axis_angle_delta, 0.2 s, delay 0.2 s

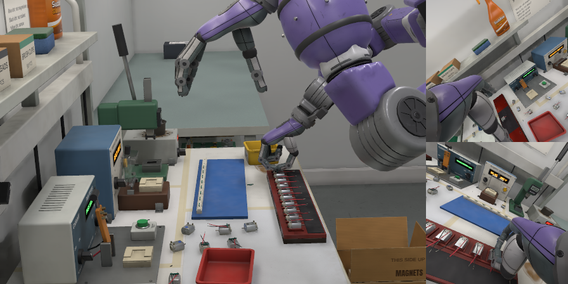R 429 -289 37, 4 13 -99, 100 -6 3, 0, tips 18 39 106, 20 52 108, 7 44 67, -10 41 60. L 534 264 370, 0 0 -100, -100 0 0, 96, tips 15 12 123, 21 -106 124, 4 -106 125, -13 -107 122. Base. Camera 492 1248 570, 6 -96 -28, -100 -5 -3

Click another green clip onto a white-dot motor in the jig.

right position: 0.0 -0.1 -0.2; thumb: 0.0 0.3 -0.1; index: 0.0 -0.3 -0.2; middle: 0.0 0.0 0.0; ring: 0.0 0.0 0.1
base: 0.0 0.0 0.0
